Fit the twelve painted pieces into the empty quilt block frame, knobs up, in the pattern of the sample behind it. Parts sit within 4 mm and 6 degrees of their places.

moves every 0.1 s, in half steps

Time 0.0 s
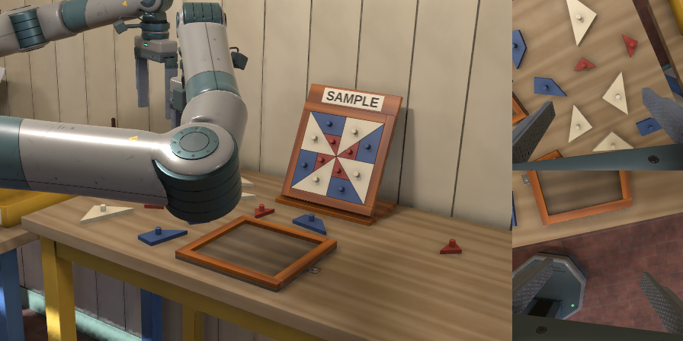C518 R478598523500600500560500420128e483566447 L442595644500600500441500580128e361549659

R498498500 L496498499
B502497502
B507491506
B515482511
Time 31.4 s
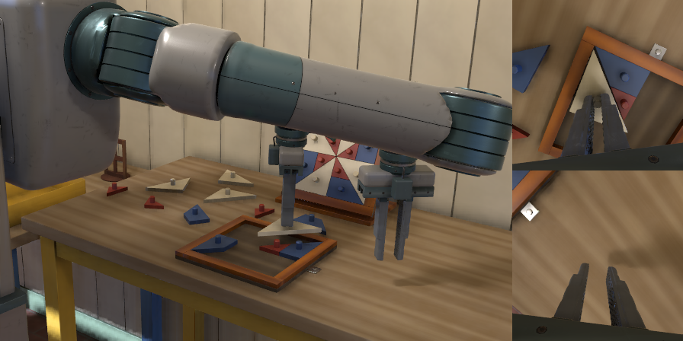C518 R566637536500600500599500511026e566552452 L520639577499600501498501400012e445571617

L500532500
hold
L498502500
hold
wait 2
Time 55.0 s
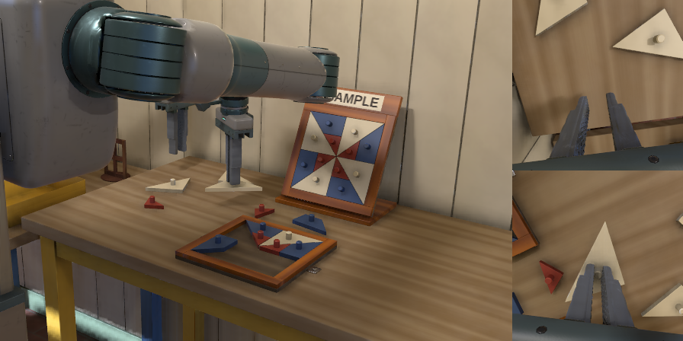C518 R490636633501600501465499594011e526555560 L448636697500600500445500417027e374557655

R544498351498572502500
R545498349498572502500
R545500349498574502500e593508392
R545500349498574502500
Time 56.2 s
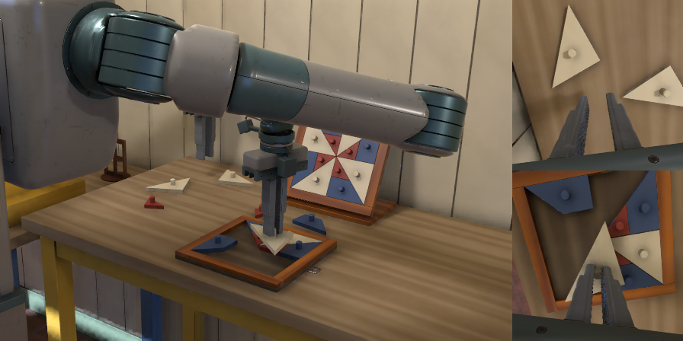C518 R512636558500600501581500559011e565560494 L471637685500600500444500417027e390558653

R518508432498532500500 L609522474
R508524463498518500500 L589528483
R502538484 L568526490
R499534496 L539516494
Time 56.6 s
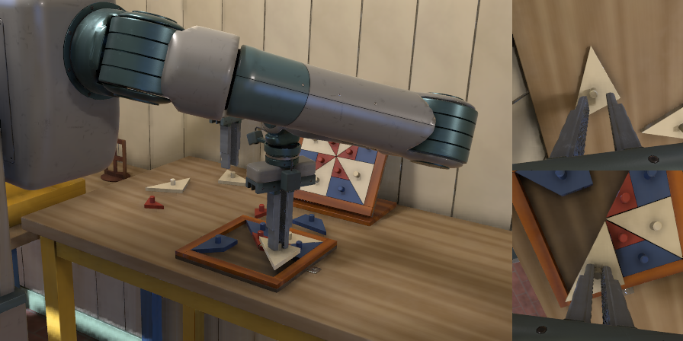C518 R514641552500600500587500550011e566561486 L486641682499600499445499417027e408561647

hold
hold
hold
hold
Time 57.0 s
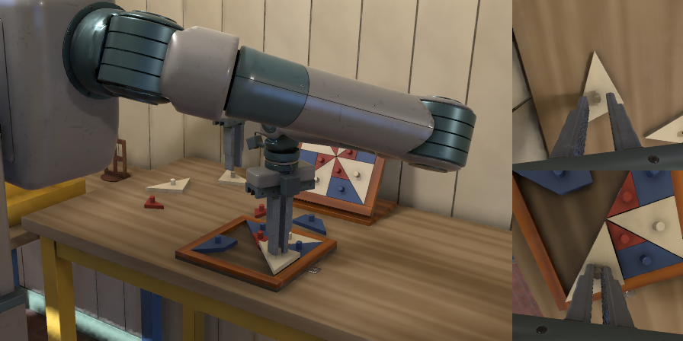C518 R514642551500600500587500550011e566562485 L488642682500600500445500417027e411561646

hold
hold
hold
R496498501 L496498501
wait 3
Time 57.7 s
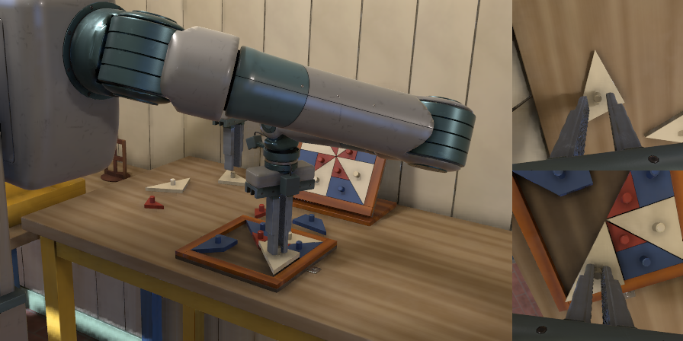C518 R514642552500600500587500550011e566563486 L487642682500600500445500417027e411561646

hold
R498502500 L498508498
R498504502 L496520497
R498510502 L496528497
R498512500 L498524498
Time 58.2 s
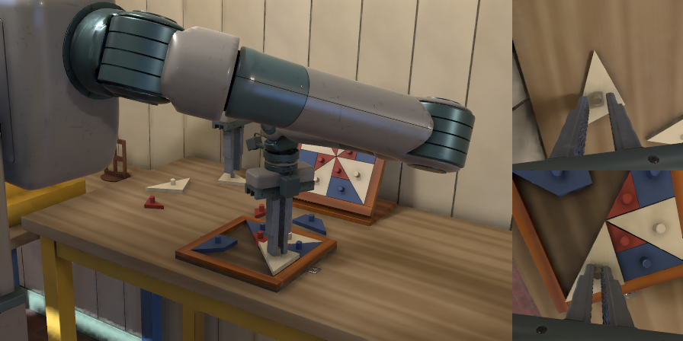C518 R514643552500600500587500550011e566563486 L487645682500600500445500417027e411563645

R500514500 L498516498
R502512500 L498508498
R502506500
hold
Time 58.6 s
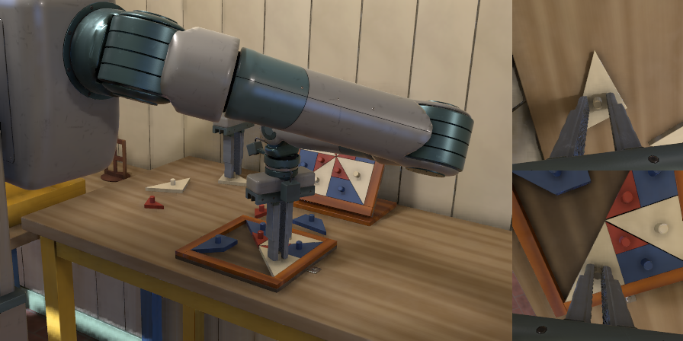C518 R514646552500600500587500550011e566564486 L488647682500600500444500417027e412564644

hold
R500500500500500500514 L496500497500500500473
hold
hold
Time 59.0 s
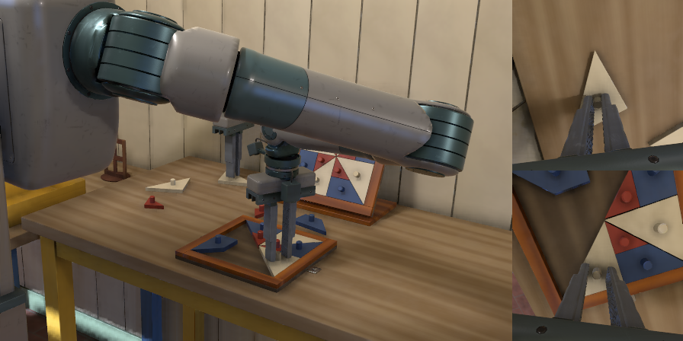C518 R515646552500600500587500550025e565564486 L487648682500600500444500417012e412564644

hold
hold
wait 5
R498474498 L496476497
R500454500 L497452493
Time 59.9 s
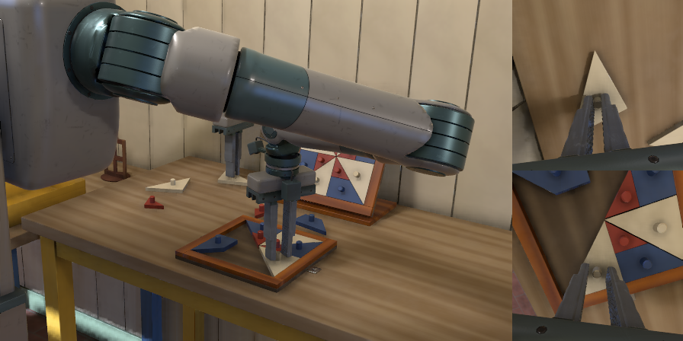C518 R515644552500600500587500550025e566564486 L487646682500600500445500417012e412564645

R509444507 L500434476500502500500
R520452515 L501436450500504500500
R540468528 L505458412500510500500
R557484541500502500500 L510480380498514500500
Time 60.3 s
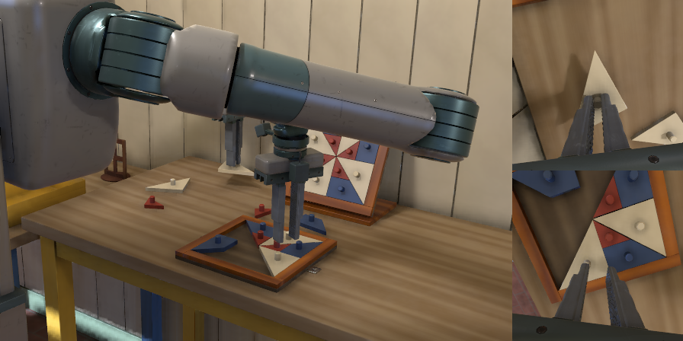C518 R519637556500600500587500550025e567559486 L488637672500600501442501419012e407559648

R568496546500504500500 L511494360498516500500
R571498551e500488516 L512498352498516500500
R572498549e499488520 L512498350498516500500
R570498549500502498500e499490522 L512498350498516502500
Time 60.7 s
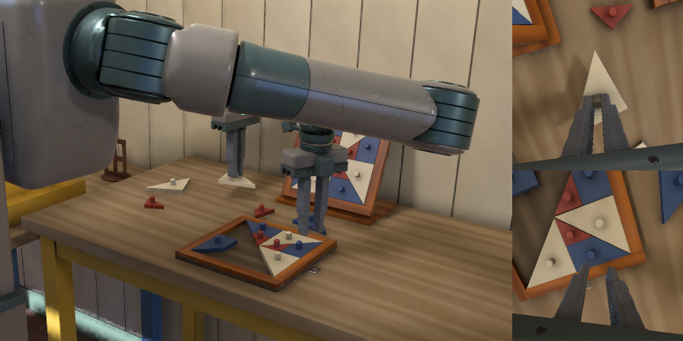C518 R532637564499600499588501548025e567557487 L490636646501600501434501425012e404561648

R570498549500504498500e498492524 L510500350498516502500
R571498551 L510500348498516502500
R571498551502504498500 L512500350498516500500
R570498549 L512498350498516500500
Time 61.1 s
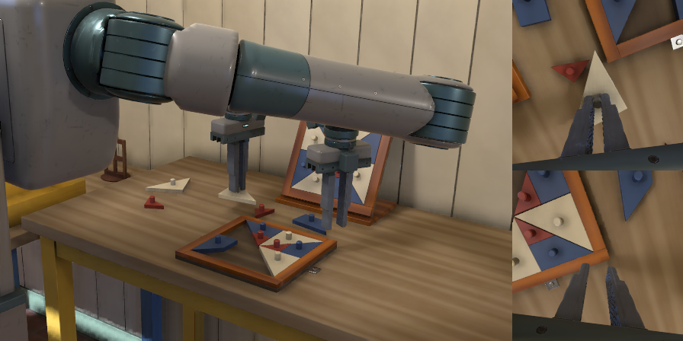C518 R544637572499600499589501546025e567555491 L492637623500600501428501431012e410564646

R564496546 L512498352498516500500
R559496541500502498500 L512498352498516500500
R546498533 L510498362498514500500
R535498525500502498500 L508498376500512500500
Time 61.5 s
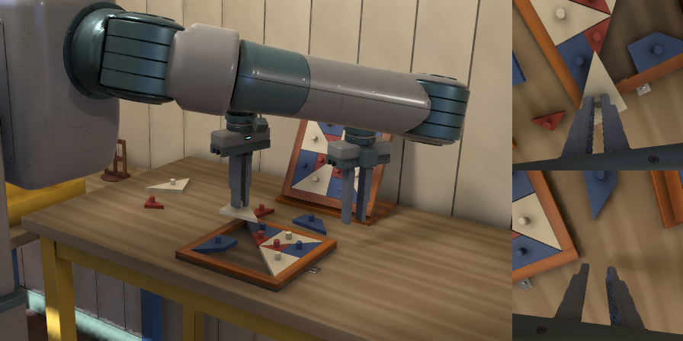C518 R556637580499600499589501545025e566555496 L494637595500600500421501439012e420566640

R520498515 L506500406500510500500
L504506434498508500500
L499524465
L496538483
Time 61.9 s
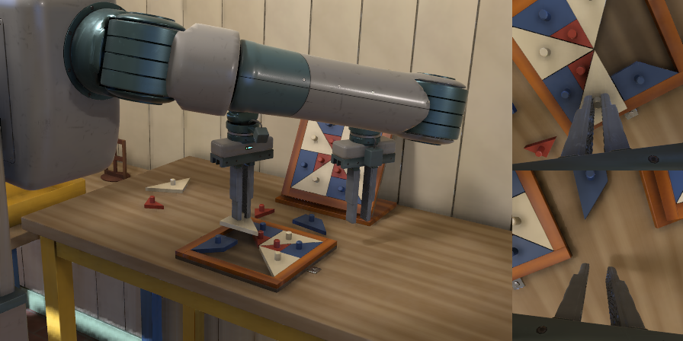C518 R558637581500600500589500545025e566555498 L495639584500600500418500442012e426569635

L497532495500500500500
L498516500
hold
hold
hold
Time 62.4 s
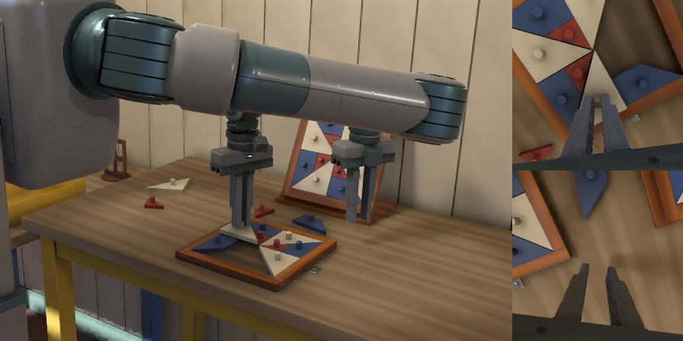C518 R558637581500600500589500545025e566555498 L495642584500600500418500442012e426571634

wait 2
R496496499 L498498502
hold
L498496502
hold
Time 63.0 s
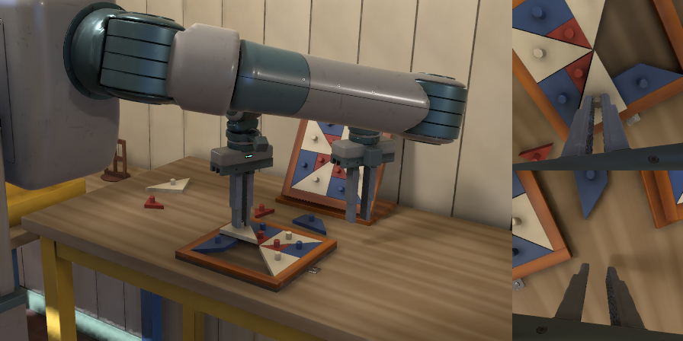C518 R557637581500600500589500545025e566555498 L495642584500600500418500442012e426571634

hold
hold
L498502500
L498504500
L498510500
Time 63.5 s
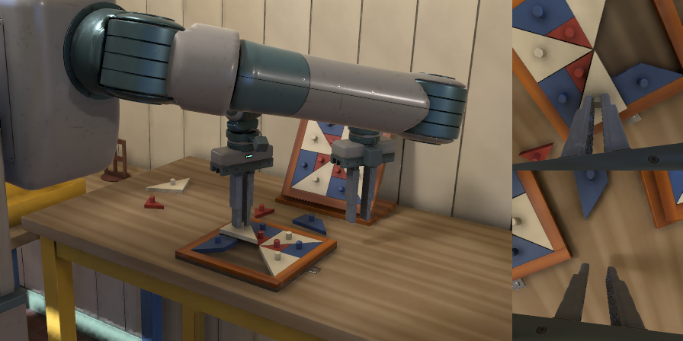C518 R557636581500600500589500545025e566555498 L495643584500600500418500442012e426571634

L498512500
L498514500
L500512500
L500508502
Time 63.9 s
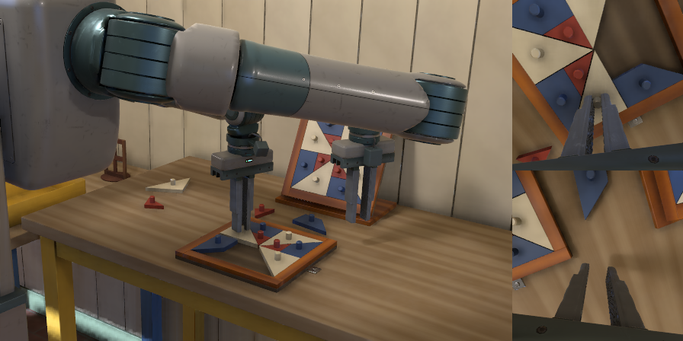C518 R557636581500600500589500545025e566555498 L495645584500600500418500442012e426573633

hold
hold
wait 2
L496500499500500500515
hold
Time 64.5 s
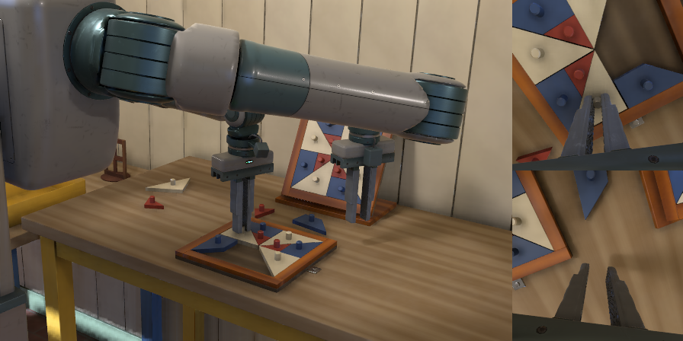C518 R557636581500600500589500545025e566555498 L496646584500600500418500442012e426573633

hold
hold
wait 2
L498474500
L495452503
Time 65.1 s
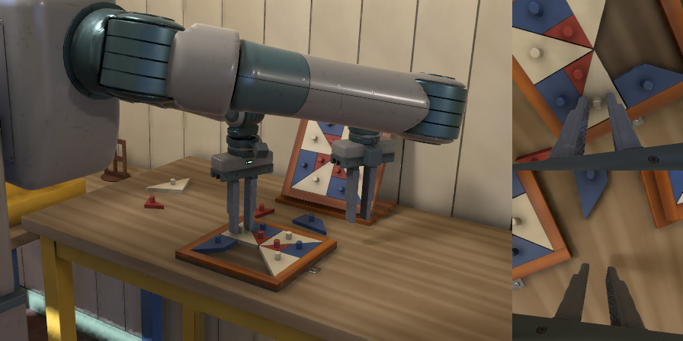C518 R557637581500600500589500545025e566555498 L495645584500600500418500442027e426573633

L487444520500496500500
L469452544500494500500
L448470581500488500500
R493498503 L429486609500486500500
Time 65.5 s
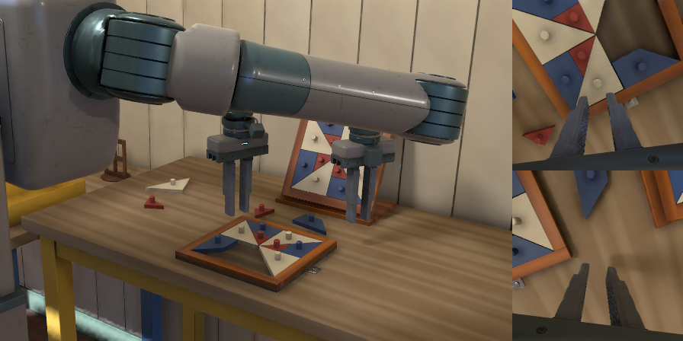C518 R558637581500600500589500545025e566555498 L492637591500600500420501440027e421568639

R478498515 L420496628500482500500
R455496532 L418498633500482500500
R423496557e480502568 L416498633500482500500
R396498578 L416498633500482500500
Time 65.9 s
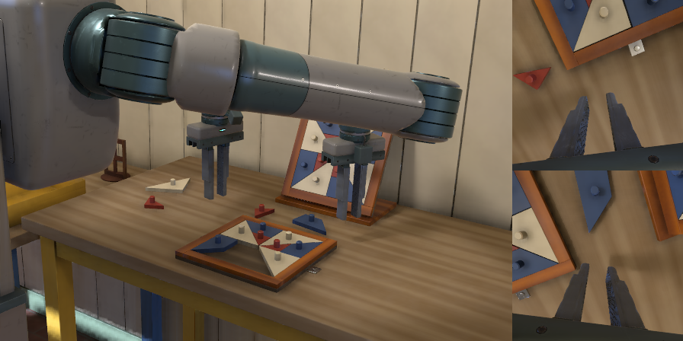C518 R551636586500600500589500545025e564556503 L478636614501600500427500431027e400565649

R377498591 L416498633500482500500
R373498594 L415498635500482500500
R373498596 L415498635500482500500
R375500595e432510617 L418500631502482500500
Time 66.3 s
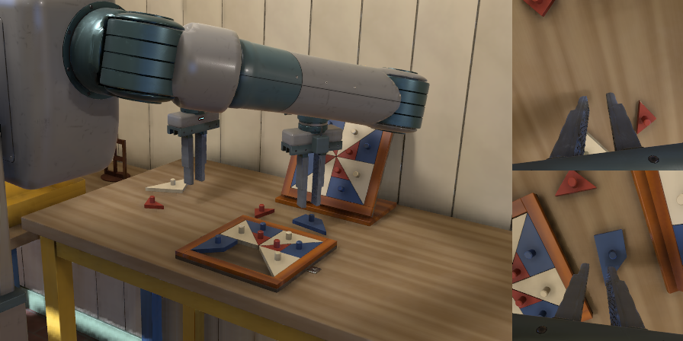C518 R533636601500600500589500545025e556558523 L465636636501600500434500425027e380562654

R382510588 L421510624502484502500
R393520579 L429520611502486502500
R414526562 L444526589500488500500
R436526547 L460526565502490500500
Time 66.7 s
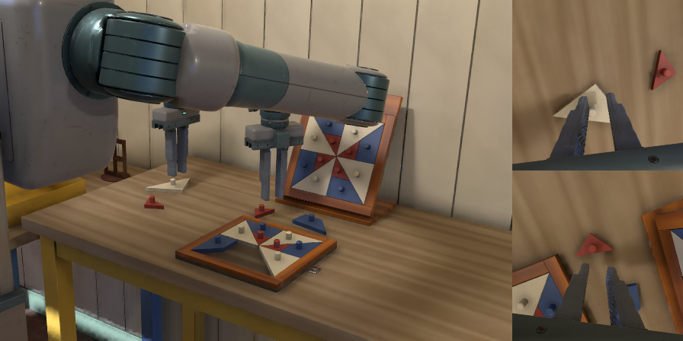C518 R513639617500600499589500545025e544561541 L452639657500600500442500419027e367561655

R464516527 L476516537502494500500
hold
hold
hold
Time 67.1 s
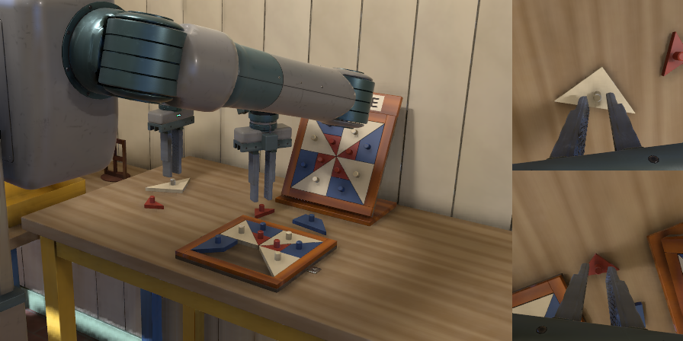C518 R506642622500600499589500545025e540563545 L448642664500600500445500417027e364562654

hold
L498498498
R501498496 L501498496
R503498494
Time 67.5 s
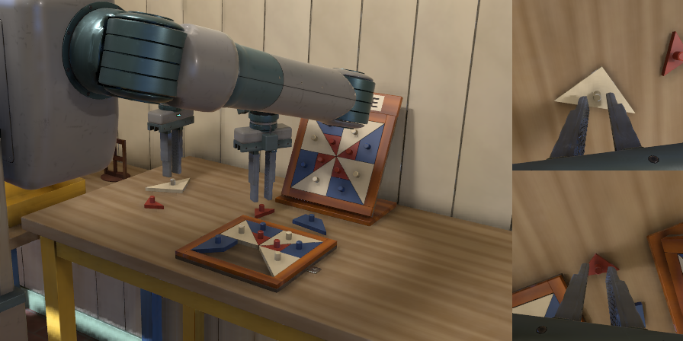C518 R506642622500600500589500545025e540563545 L448642664500600500445500417027e364562654

hold
hold
hold
hold
R500510498
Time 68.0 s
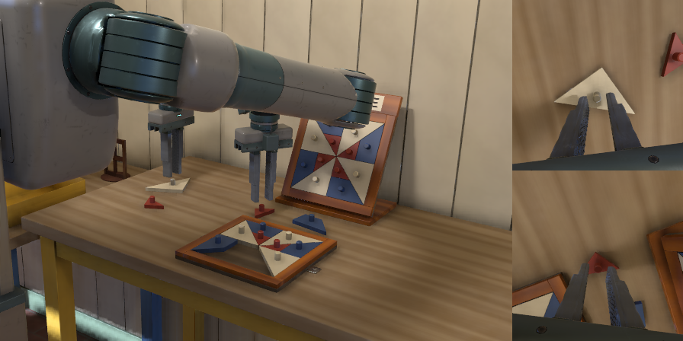C518 R507642622500600500589500545025e540563544 L448642664500600500445500417027e365562654

R500522498
R500528498
R500524498
R500516498
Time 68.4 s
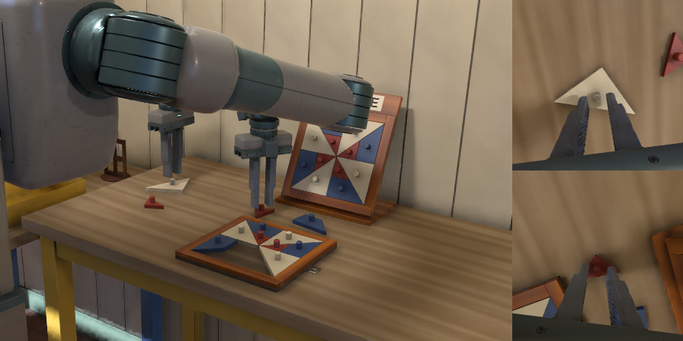C518 R507646622500600500589500545025e539565545 L448642664500600500445500417027e365562654

R501510496
hold
hold
hold
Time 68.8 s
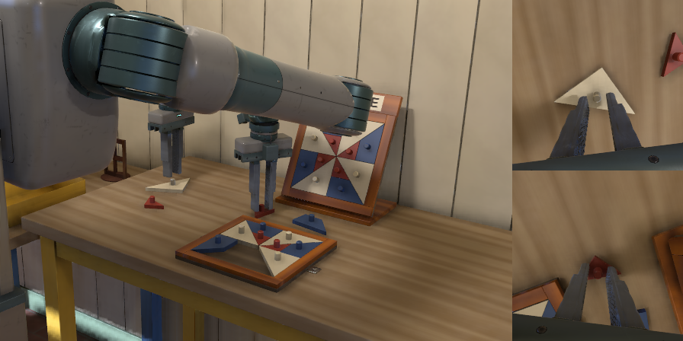C518 R507648622500600500589500545025e539566544 L448642664500600500445500417027e365562654

R500498498502500500474
hold
hold
hold
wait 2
